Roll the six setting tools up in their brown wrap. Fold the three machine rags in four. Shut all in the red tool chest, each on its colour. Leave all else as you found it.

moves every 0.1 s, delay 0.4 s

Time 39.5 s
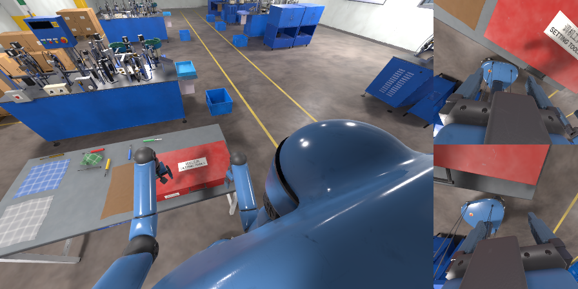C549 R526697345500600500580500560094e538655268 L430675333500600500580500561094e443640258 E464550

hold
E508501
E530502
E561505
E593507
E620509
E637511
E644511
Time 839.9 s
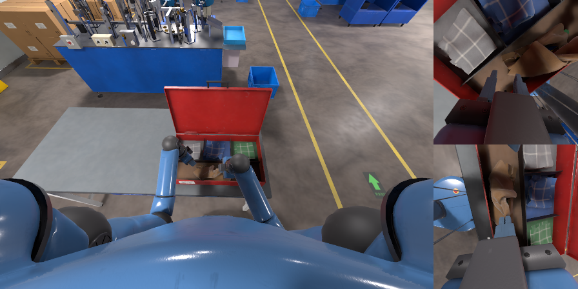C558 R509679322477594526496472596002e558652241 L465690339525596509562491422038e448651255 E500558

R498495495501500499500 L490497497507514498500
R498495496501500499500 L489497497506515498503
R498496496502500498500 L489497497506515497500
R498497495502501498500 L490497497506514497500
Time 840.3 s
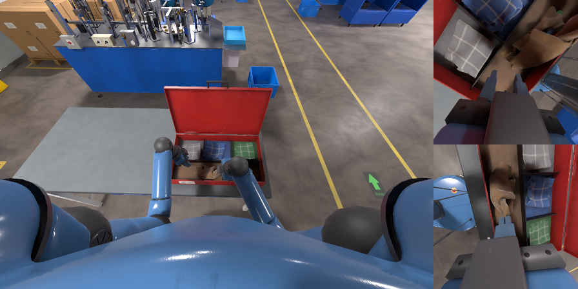C558 R508677320479593529496469595002e560652240 L460688338530595511542497409038e447652253 E500558

R498496495 L490498497506513498500
R498496495501500500500 L491498497505512499500
R498498496502500499500 L494498498504510499500
R499499497 L495499499503507499500
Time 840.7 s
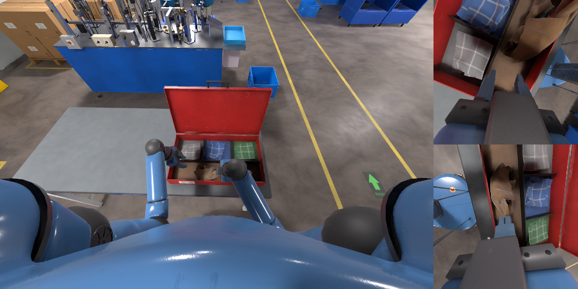C558 R507675318481593531495467594002e560652239 L456687336537592513521505402044e447652252 E500558

hold
R500499500 L499500500500500500504
L500500500500500500500
hold
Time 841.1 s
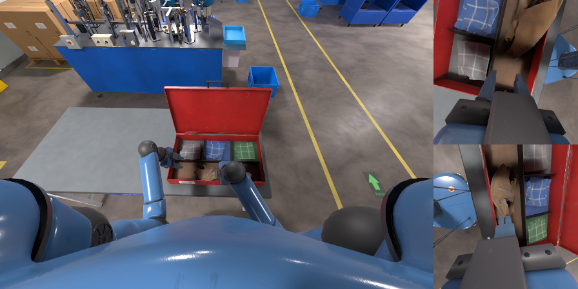C558 R507673316482592534496465594002e562652238 L452686335542590513502513401041e446652252 E500558

hold
L500499499500500500497
hold
L500500500
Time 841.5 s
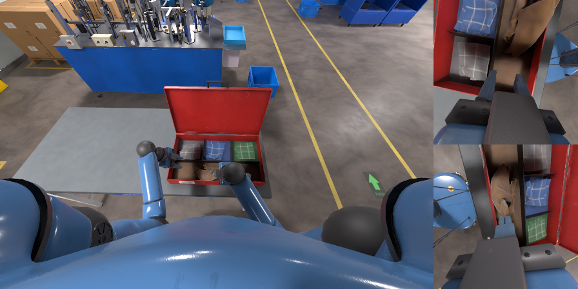C558 R506673315483592534496465594002e562652238 L451686335542590513500514401045e446652252 E500558

L500500500500500500507
hold
R500500501 L501500501
R500500503 L501500503 B498500500
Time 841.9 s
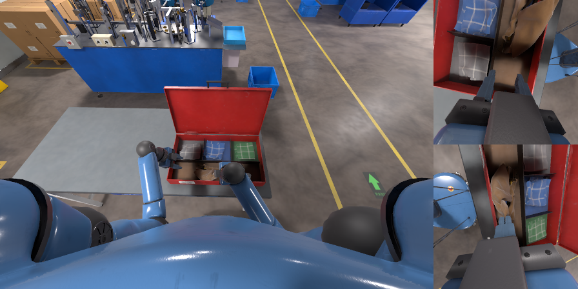C558 R506673315483592534496465594002e562652238 L451686334542590513500514401045e446652252 E500558

R500500505 L500500505 B495500500
R500499506 L499499506 B493500500
R500499507 L500499508 B491500500
R500499510 L500499510 B489500500
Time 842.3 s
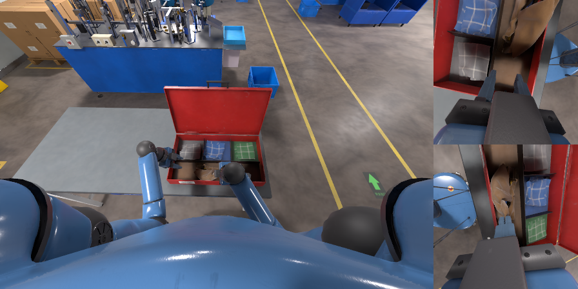C558 R506673316483592534496465594002e562652238 L451686335542590513500514401042e446652252 E500558

R500499512 L500499512 B487500500
R500500513 L500499514 B486500500
R500500515 L500500514 B485500500
R500499515 L500500514 B485500500
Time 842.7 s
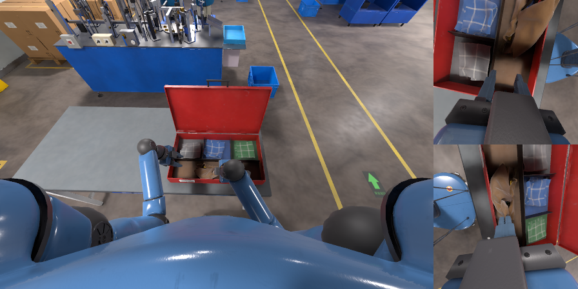C558 R506673318483593534496465594002e560652240 L451686338542590513500514401042e445651254 E500558

R500499514 L500500514 B486500500
R500500514 L500499514 B486500500
R500500513 L500500514 B486500500
R500500512 L500500512 B488500500
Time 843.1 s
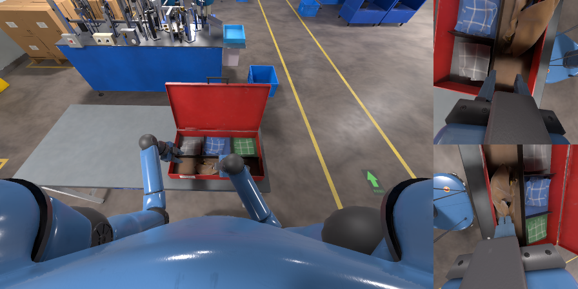C558 R506673325482592534496465594002e557652244 L451686344542590513500514401042e444651260 E500558

R500499510 L500499510 B490500500
R500499509 L500499509 B491500500
R500500507 L500500507 B493500500
R500500504 L500500504 B496500500
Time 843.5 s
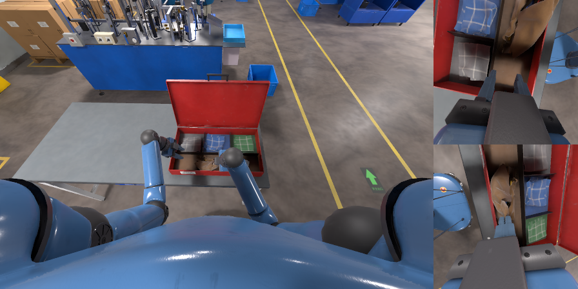C558 R506673331482592534496465594002e554652249 L451686350543590513500514401042e443649266 E500558

L500500502
hold
R500500501
hold
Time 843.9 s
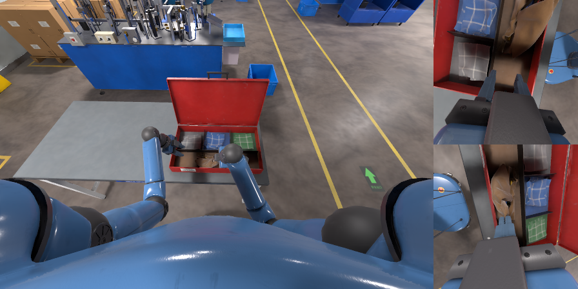C558 R506673335482592534496465594002e552652252 L451686354542590513500514401042e443648270 E500558

hold
hold
R500500496499499502500
R501501493498499504500
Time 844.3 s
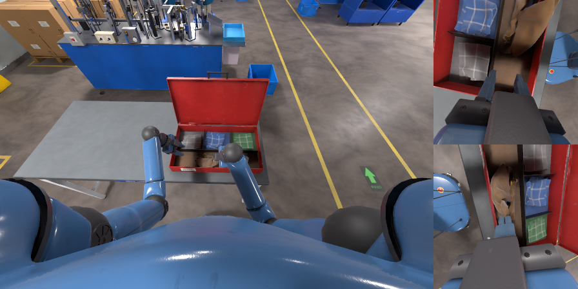C558 R506673335482592534496465594002e552652252 L451686354542590513500514401042e442648270 E500558

R501502490497498505500
R501502488496498506500
R501503487496498507500
R501504486496498507500
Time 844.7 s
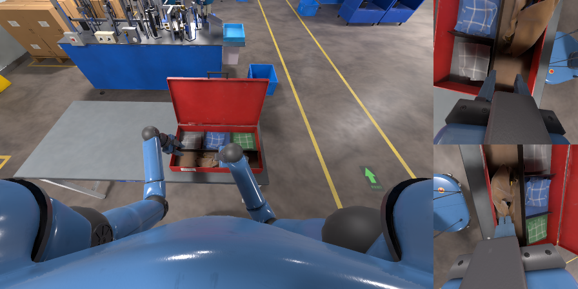C558 R506673335481592533495465594002e553652252 L451686355542590513500514401042e443648270 E500558

R501504486496498506500
R500504486496498506500
R500505487496498506500
R501506487496499505500
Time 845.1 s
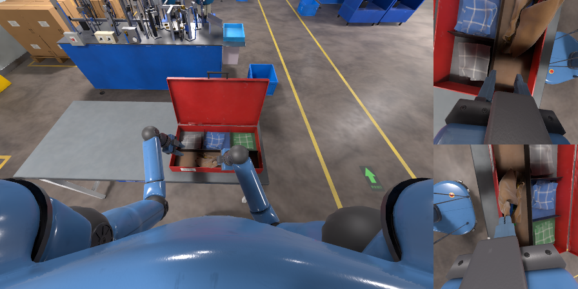C558 R506675330472592527496470595002e555652248 L451686354542590513500514401042e442648270 E500558

R502507487496499504500
R502507487496499505500
R501507487496499505500
R500507488497499504500
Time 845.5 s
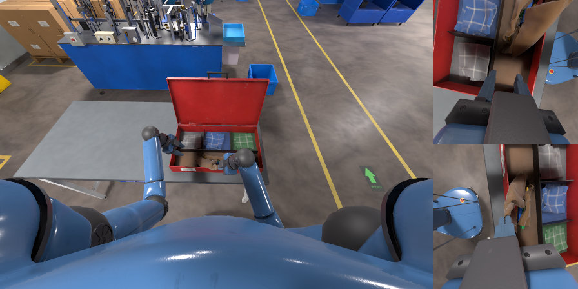C558 R507677324463590521495476597002e557652243 L451686354542590513500514401042e442648270 E500558

R500506490498499503500
R501505494498500502500
hold
hold
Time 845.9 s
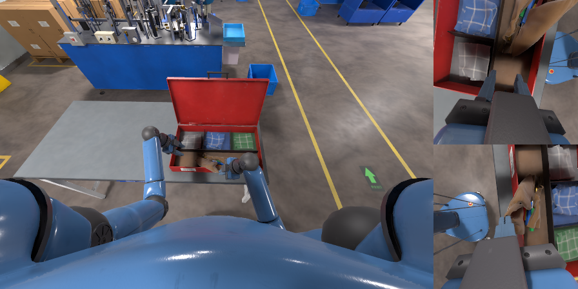C558 R507680318456589515496482598002e559652238 L451686354542590513500514401042e442648270 E500558

hold
hold
hold
hold
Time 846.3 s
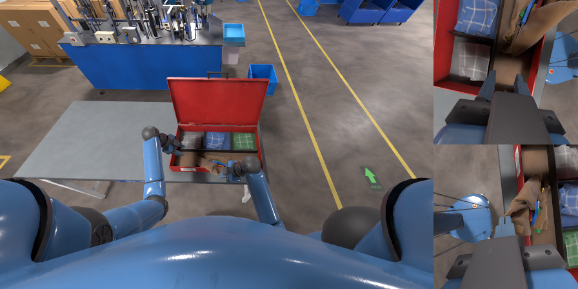C558 R508682315453587512496484599002e559651235 L451686355542590513500514401042e442648270 E500558

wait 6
R500501499502500500500 L506498498498497501500
R500502498503500500500 L512497497497493502500
R501502497505500500500 L517497496496490503500
R501502497506500500500 L521497495494488504500
R500503497506500500500 L523497494493488504500
R500503498506500500500 L523499494494488504500
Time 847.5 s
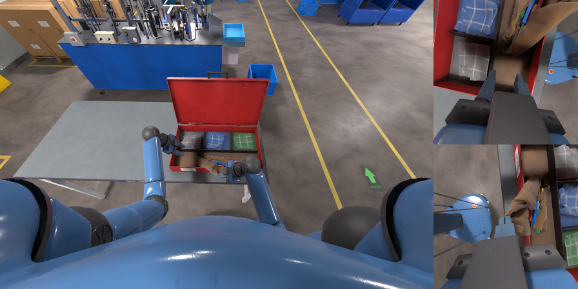C558 R508682315453587513496483598002e560651234 L452685354542590513502513401042e443648270 E500558

R500503498506500500500 L522500494494487504500
R500503498506500500500 L523500494493487504500
R500504498506500500500 L523499494494488504500
R500504499506500500500 L523499494494488504500
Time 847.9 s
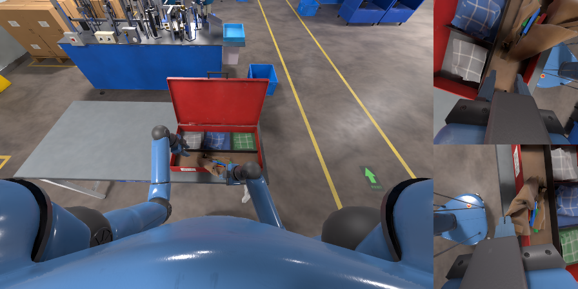C558 R508684314453586520496475597002e562650229 L461684352535593511518505402042e446649268 E500558

R501503499506500500500 L523501493495487504500
R501503499506500500500 L523502493496487504500
R501504499506500500500 L524503493496487504500
R501504499506500501500 L524505494495487504500
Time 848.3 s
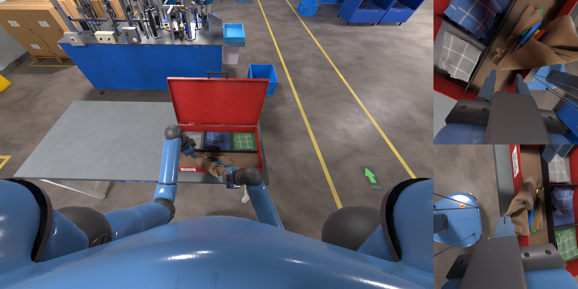C558 R508685313453584527496467594002e565649224 L471684350526596508537498407042e450649268 E500558

R500503499505500501500 L523507493495487504500
R500503499505500500500 L523507493496487505500
R501503499505500500500 L523507493497488504500
R501503499505500500500 L521507492497490503500
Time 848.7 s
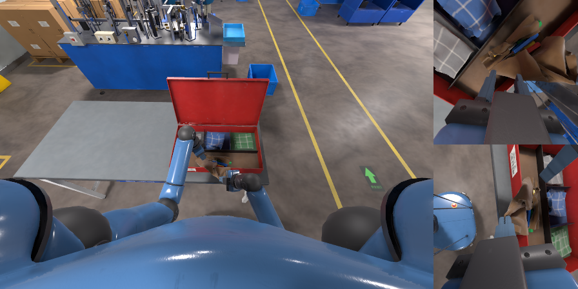C558 R508687313453581535496458591002e567648220 L481685347518598506555495417042e453649268 E500558

R501502499504500500500 L516506493497492503500
R500501500 L511504496498494502500
R500500501501500500500 L506502498
hold
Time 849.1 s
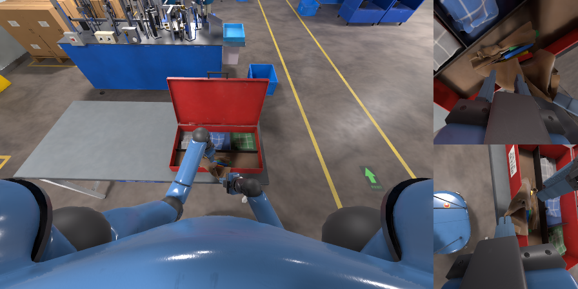C558 R508688312453578541496452587002e570646216 L492689344511599502571494430042e458648269 E500558

hold
L500500500500497500504
R500500499 L500501500500494501500
L501503500499491502500
